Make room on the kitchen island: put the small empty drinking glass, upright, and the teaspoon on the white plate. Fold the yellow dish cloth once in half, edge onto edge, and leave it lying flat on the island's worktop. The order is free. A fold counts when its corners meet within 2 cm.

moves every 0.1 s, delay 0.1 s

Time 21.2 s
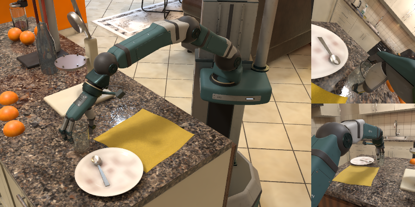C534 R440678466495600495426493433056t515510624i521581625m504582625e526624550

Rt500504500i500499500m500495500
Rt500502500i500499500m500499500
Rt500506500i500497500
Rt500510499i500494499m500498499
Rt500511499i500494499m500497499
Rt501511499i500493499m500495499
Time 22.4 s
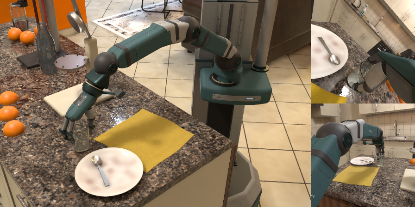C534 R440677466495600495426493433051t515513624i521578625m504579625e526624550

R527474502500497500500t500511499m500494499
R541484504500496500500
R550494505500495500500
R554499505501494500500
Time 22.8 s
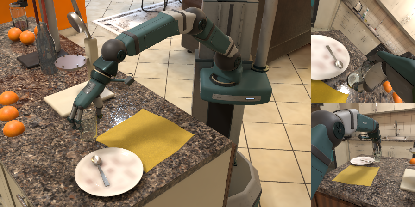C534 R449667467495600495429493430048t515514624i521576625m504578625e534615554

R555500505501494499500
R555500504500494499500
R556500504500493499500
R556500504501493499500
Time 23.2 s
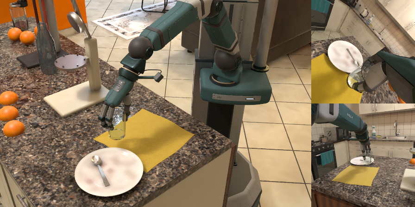C534 R472667469495600495435493424048t515514624i521576625m504578625e547603562

R556500504501493499500
R555500503500492500500
R555500503500492500500
R551502503501492499500
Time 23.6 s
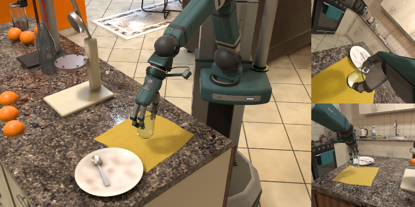C534 R494668471495600494443493418048t515514624i521576625m504578625e559596571

R543505502501493499500
R528513500
R514520499500498499500
R505520499
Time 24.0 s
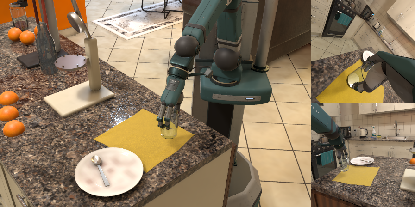C534 R511670473496600494451493413048t515514624i521576625m504578625e566593576

R501514499
R501509500
R500506500t499511499i500495500
R500503500
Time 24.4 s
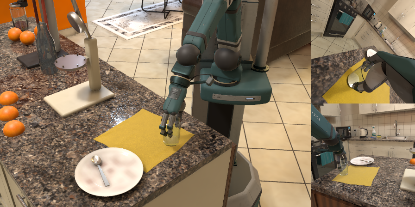C534 R513677473497600494452494413048t515514624i521576625m504578625e565594574

hold
hold
Rt500505500i500497500m500497500
Rt501500500i500500499m500499500
Rt500498500i500502500m500502500
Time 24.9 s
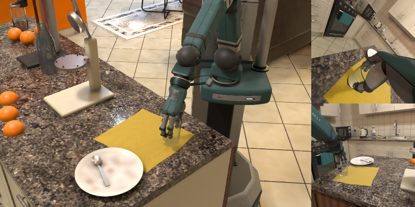C534 R513678473497600494452494413049t515514624i521576625m504579626e565594574

Rt500496500i500504500m500504500
Rt500490500i500513501m500511500
Rt500486500i500517500m500515500
Rt500490500i500513500m500511500
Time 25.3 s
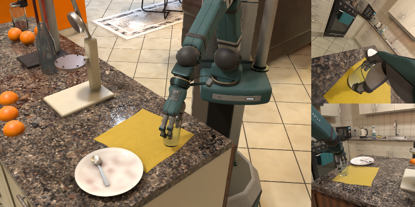C534 R513678473497600494452494413059t515509625i521582626m504584626e565594574

hold
Ri500501500
hold
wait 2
R500492500t500495500i500505500m501505500
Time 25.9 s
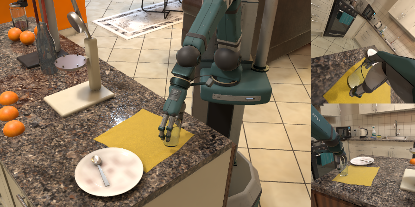C534 R513678473497600494452494413080t515499625i521595626m504594626e565594574

R500483500
R500474500
R500470500
R500470500
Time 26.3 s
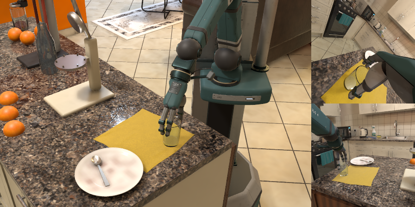C534 R513670472497600494452493413090t515494625i521600626m504599626e566593576

R500475500
R500486500
hold
hold
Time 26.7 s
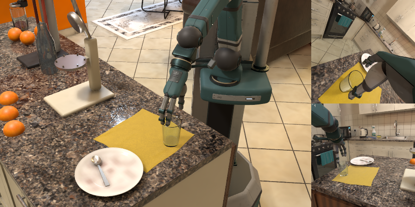C534 R513662473497600494452494413090t515494625i521600626m504599626e567593578

hold
Ri499501500m500494499
Rt500498499i497503499m500471492
Rt500495499i495505499m501451471
Rt500494498i495505498m501455457
Rt500496499m503475460
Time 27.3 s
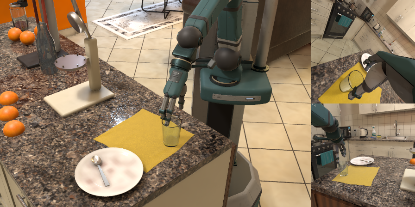C534 R513662472497600494452494413079t515492624i519603625m503569616e567593578

Rm502492480
Rm500498493
Rm500499496
Rm500500496
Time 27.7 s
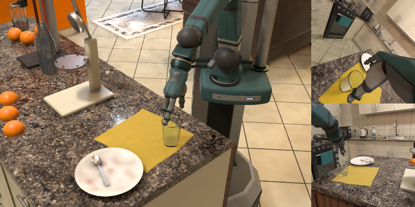C534 R513662472497600494452494413071t515488623i515604624m506544578e567593578

R498499500t501508501i500494501
R490499501500501500500t501517501i500487501
R479498502501503500500t500516501
R465499504502504501500t500513500i500493499
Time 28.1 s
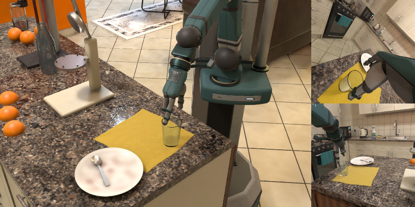C534 R511662473497600495451494413059t516496624i515597626m506544574e566593578

R455501505502505501500t500514500i500492499
R450506506502506501500t500514500i500489500
R449510506502506501500t500513500i500488500
R449515506503505501500t500510500i500488500
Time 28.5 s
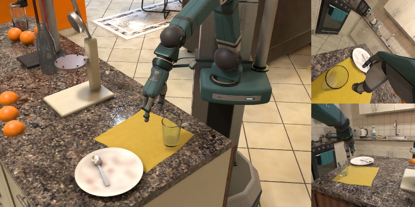C534 R495662474495600498445496417035t516514624i515584625m506544574e560595573

R449519506503505501500t500508500i500488500
R450522506502505501500t500497500i500497500
R452522507502505501500t500503499i500495499m500500499
R454521507502504501500t500503500i500495500m499500500
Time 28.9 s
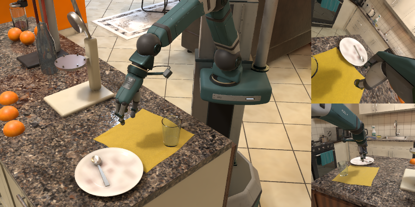C534 R474670476495600502439499421019t515523624i515571626m506544574e549601565

R456520506502503501500t500504500m499500500
R465516505501502501500t500503500m500500501
R475512504501502501500i500497499m501500500
R487506502t500506499i500493498m501500498
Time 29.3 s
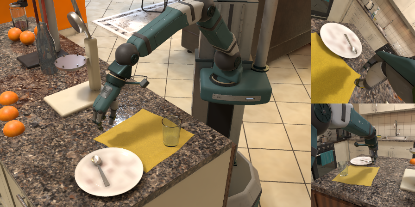C534 R457678478495600506435501424015t516525624i516567626m506543574e539609560

Rt499500500i500499500m500501500
Rt500503499i500497499m500500499
Rt500499501i500504501m500500501
R500500501
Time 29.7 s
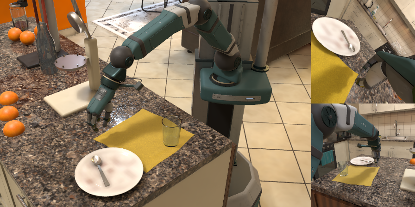C534 R453679479494600506434501424010t515528624i516563625m506544573e537610559

R500507501499501499500
R501514502498503499500t500499500
R501518503498503498500i499500500
R501516502499502499500
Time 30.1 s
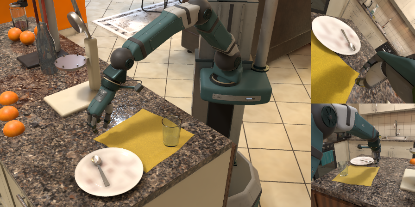C534 R454682479495600505433500426012t515528625i516566625m507544574e536610559

R501514501
R501511500
R500506500
R500503500500501499500
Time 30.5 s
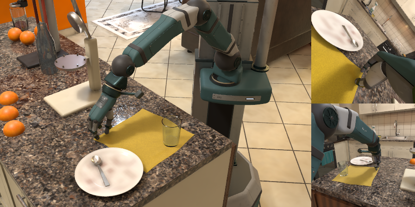C534 R454688480496600504432500427013t515527624i515566625m507544574e536611559

R500503500
hold
Ri500501500
hold
R500504500t500505500i500496500
hold
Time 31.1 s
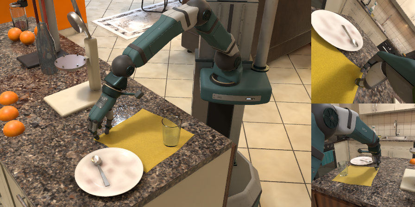C534 R454688480497600504431500428013t515527624i515566625m507544574e536611559

Ri500495500
Ri500497499
Rt501507498i502491497m500500499
R501504501t501513496i502485495m500500497
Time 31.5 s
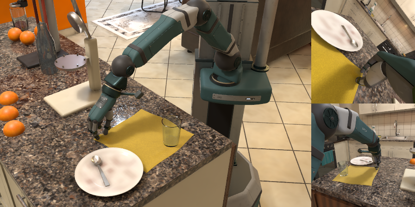C534 R454688480496600503431500428007t515531624i515564626m507544574e536611559

Rt501515495i502486495
Rt501510497i501491498m500500497
R500503500i501494498m500500497
Rm500500497
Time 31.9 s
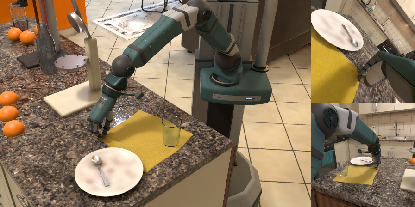C534 R454688480497600504431500428000t516539622i517553622m507544571e536611559

Rt501509497i501492497m500500497
R500504500m500500497
Rm500500497
Rt501510497m500500497
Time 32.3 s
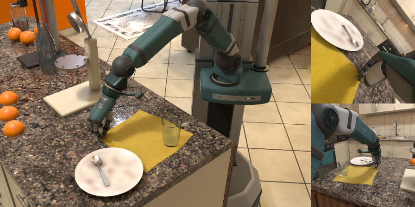C534 R454688480497600504431500428000t516539622i517553623m507544567e536611559

Rm500500497
Rm500501498
Rm500501498
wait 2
R502496502501497502500
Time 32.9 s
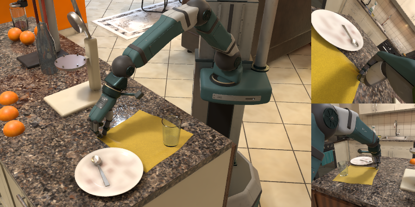C534 R454688480497600504431500428000t516539623i517554623m507545563e536611559

R504488504503494503500
R507478507503493504500i502491497
R510473511503494504500
R515472517502496503500
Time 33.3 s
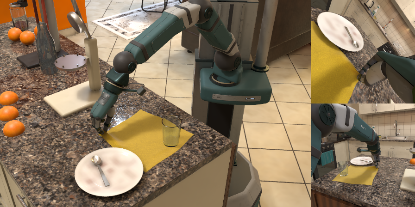C534 R455684482493600506436500423000t516539623i517554623m507545563e538609561

R520474522t501511496
R523479527501499500500i501491496
R525487529501499500500
R526499530501500500500
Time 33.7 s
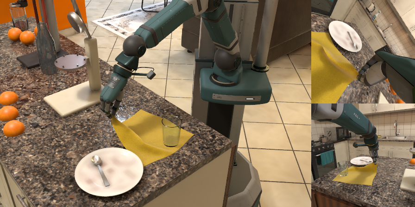C534 R463673490489599508439499421000t516539623i518553623m507545563e547600569

R526510530501500500500
R524517529
R522520527501500500500
R518517522
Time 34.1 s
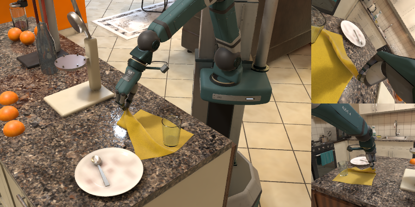C534 R474676503488599508439499421000t516539623i517553623m507545563e557595579

R513512516
R506506508
hold
hold
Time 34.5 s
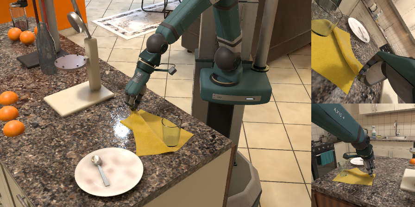C534 R479681510488599509439500421000t516539623i517553623m507545563e561593583

hold
hold
R502505503499500501500
R505510506497501503500
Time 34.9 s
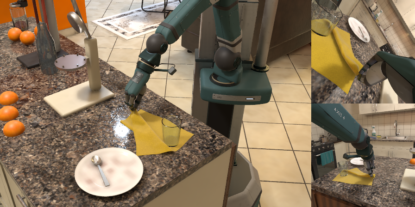C534 R479681510488599509439500421000t516539623i517553623m507545563e561593583

R506512507496501503500
R506510505496501503500i501491497
R504507503t500505498i500496498m500500502
Rt500495501i499506501m499499507
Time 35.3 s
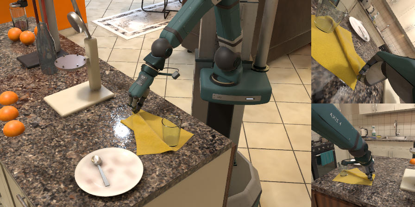C534 R482686512484599504438493422000t516539623i517553624m507545563e563592584

Rt499488502i498513502m499500507
Rt500487502i499514502m499499509
Ri499509501
Rt500496500m500499504
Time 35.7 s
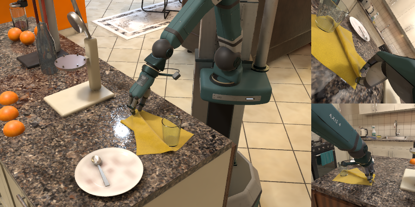C534 R482686512484599504438493422011t515528625i516566625m506544572e563592585

hold
hold
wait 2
R500488500t500498500i500502500
R500475500t500494500i500506500
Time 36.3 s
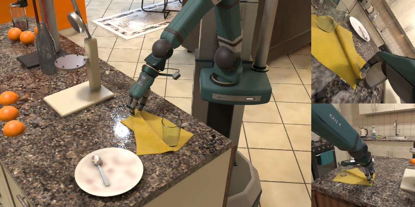C534 R482686512484599504438493422014t515526624i515567625m506543574e563592585

R502467498t500482500i500518500
R505466494500499499500t500472500i500528500
R514471482499497498500t500470499i500529499
R523478470498496498500
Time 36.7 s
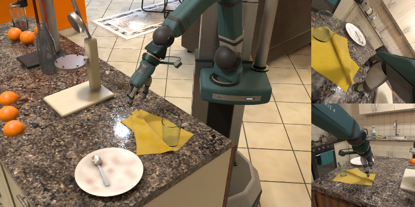C534 R483673510484599504438493421047t515505625i515591626m506543574e567591588

R530484461497494497500t500488498i500510498
R534487457497494496500
R535488456497494496500
R536488455497494496500
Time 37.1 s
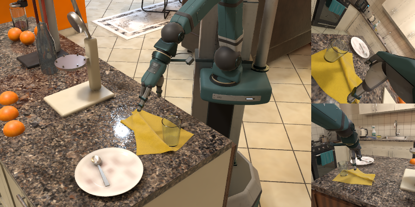C534 R495666494489599499445493417071t515488623i515605624m506543574e569591587

R536489456497495496500
R534489458497495496500
R527492467498496496500
R519494476
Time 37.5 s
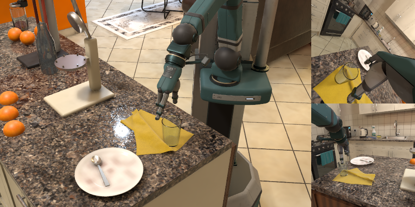C534 R509661477494600495451493413072t515488623i515605624m506543574e568592582

R511497487
hold
R502500499499500500500
hold
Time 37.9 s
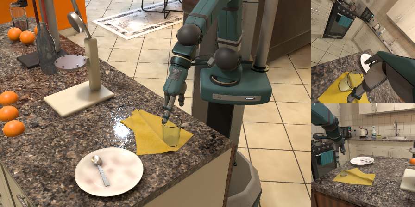C534 R512660473496600494452493413072t515488623i515605624m506543574e567593579

hold
hold
Ri501500500m500500504
Ri503500500m499503520
Ri505501500m498524542
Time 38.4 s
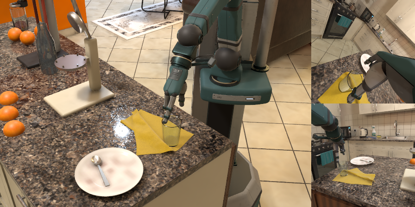C534 R513660473496600494452493413071t515487623i516605624m506543577e567593579

Ri505502500m498555545
Rm499553529
Rm500536508
Rm500518500
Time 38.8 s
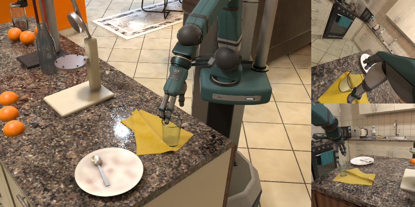C534 R513660473496600494452493413096t515487623i521605624m504594626e567593579

hold
R500501500t500505501i500493501m500497500
R499509501m500496500
R499518502t500509501i500493501m500491500
